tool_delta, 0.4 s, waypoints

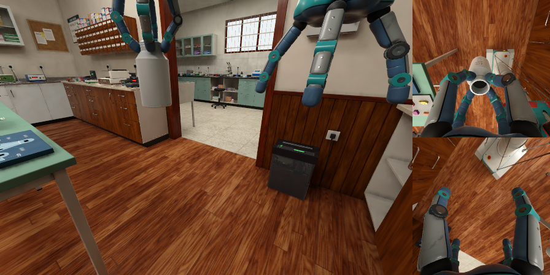R 145 24 218, 0 100 0, -81 0 58, 126, tips 0 -73 123, 72 0 123, 0 72 123, -72 0 123. L -90 -38 305, 0 100 0, 99 0 16, 28, tips 0 18 124, 21 0 123, 0 -23 123, -20 0 123. Base. Head 36 23. Camera 258, 0 39 92, 100 0 0

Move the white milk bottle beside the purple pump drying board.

R501500500500500500500m500500500 L500499499500500500485t501489495i478494489m506523489r513493494 B579500501 E499500
